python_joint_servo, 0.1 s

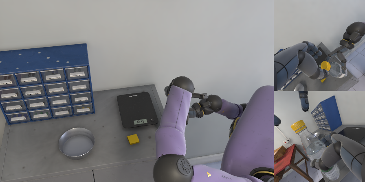R joints 35 13 -43 125 -157 61 -92, 449 63 126, 0 92 -39, 100 -1 -1, 51, tips 17 8 106, 26 75 106, 7 75 106. L joints 132 37 -102 112 104 -56 28, 451 67 256, -1 0 -100, -65 76 0, 50, tips 17 -8 105, 26 -73 106, 7 -73 106. Torso joints 320. Camera 179 756 997, 40 -62 -68, -83 -55 2
right.servo_j([0.611, 0.235, -0.759, 2.178, -2.734, 1.058, -1.601])
right.gripper.move(0.051)
right.move_thumb(0.017, 0.008, 0.106)
right.move_index(0.026, 0.075, 0.106)
right.move_middle(0.007, 0.075, 0.106)
left.servo_j([2.309, 0.642, -1.772, 1.956, 1.816, -0.973, 0.485])
left.gripper.move(0.050)
left.move_thumb(0.017, -0.008, 0.105)
left.move_index(0.026, -0.073, 0.106)
left.move_middle(0.007, -0.073, 0.106)
torso.move(0.320)

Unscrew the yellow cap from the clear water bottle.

right.servo_j([0.612, 0.235, -0.758, 2.180, -2.733, 1.060, -1.600])
right.gripper.move(0.036)
right.move_thumb(0.021, 0.058, 0.086)
right.move_index(0.026, 0.038, 0.092)
right.move_middle(0.007, 0.053, 0.102)
left.servo_j([2.366, 0.620, -1.839, 1.997, 1.737, -0.958, 0.694])
left.move_thumb(0.017, -0.007, 0.105)
left.move_middle(0.007, -0.073, 0.107)
